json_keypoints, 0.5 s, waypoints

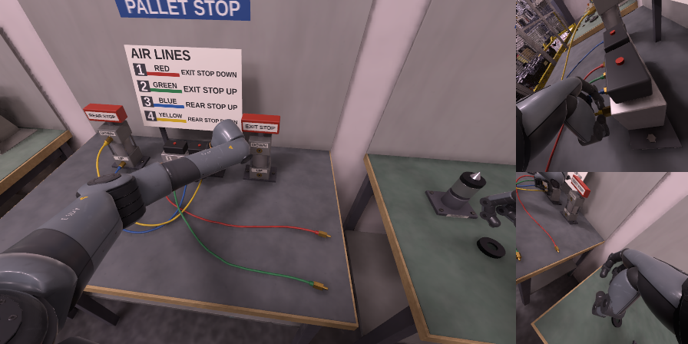R 432 -346 269, 0 0 -100, 90 44 0, 15, tips 17 24 108, 26 68 109, 6 44 75, -13 40 67. L 645 347 39, 11 3 -99, 44 -90 2, 0, tips 17 -33 107, 25 -56 108, 6 -44 72, -13 -40 64. Base. Head 14 44. Camera 130 20 617, 70 17 -69, 24 -97 0
{"right": {"points": [431.6, -346.4, 389.4, 416.2, -353.6, 269.3, 447.7, -338.1, 269.5], "thumb": [17.3, 24.4, 107.7], "index": [25.9, 68.4, 108.9], "middle": [5.6, 43.6, 74.9], "ring": [-13.1, 40.1, 66.8]}, "left": {"points": [631.1, 343.8, 158.4, 648.9, 338.4, 39.4, 640.2, 356.4, 39.0], "thumb": [17.2, -33.4, 106.6], "index": [24.7, -55.7, 108.2], "middle": [5.6, -43.8, 71.9], "ring": [-13.2, -40.2, 63.7]}, "base": [0.0, 0.0, 0.000], "head": [0.243, 0.767]}

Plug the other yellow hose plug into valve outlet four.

{"right": {"points": [431.7, -346.4, 389.3, 416.3, -353.6, 269.3, 447.8, -338.1, 269.4], "thumb": [17.3, 24.2, 107.7], "index": [25.8, 68.5, 108.9], "middle": [5.6, 43.6, 75.0], "ring": [-13.2, 40.1, 67.1]}, "left": {"points": [637.1, 343.7, 158.6, 654.9, 338.3, 39.6, 646.2, 356.3, 39.2], "thumb": [18.5, -42.1, 103.8], "index": [23.7, -46.1, 103.7], "middle": [5.6, -43.9, 67.0], "ring": [-13.2, -40.8, 58.2]}, "base": [-0.1, 0.0, 0.001], "head": [0.240, 0.767]}
